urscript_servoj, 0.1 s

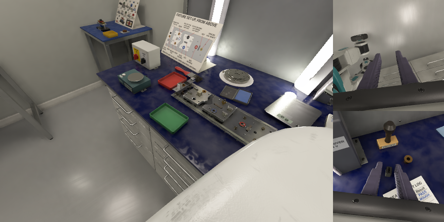R joints 99 97 -142 35 -100 41 73, 40 -986 25, -27 -65 -71, -92 38 0, 30. L joints 111 61 -93 125 107 -96 154, 351 238 179, 0 0 -100, 100 -3 0, 35. Torso joints 374. Base. Head -34 46. Camera 137 -46 484, 57 -39 -72, -57 -82 0
servoj([1.7276, 1.6914, -2.4737, 0.6035, -1.7493, 0.7103, 1.2670]) # right
rq_move(195) # right
servoj([1.9425, 1.0575, -1.6299, 2.1866, 1.8712, -1.6770, 2.6858]) # left
rq_move(185) # left
set_torso([0.374])
set_base([0.000, 0.000, 0.0000])
set_head([-0.6010, 0.7997])

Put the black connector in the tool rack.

servoj([1.6365, 1.6864, -2.4230, 0.6114, -1.7170, 0.6969, 1.2738]) # right
servoj([1.9404, 1.0579, -1.6313, 2.1874, 1.8686, -1.6750, 2.6856]) # left
set_torso([0.375])
set_base([0.000, 0.000, 0.0003])
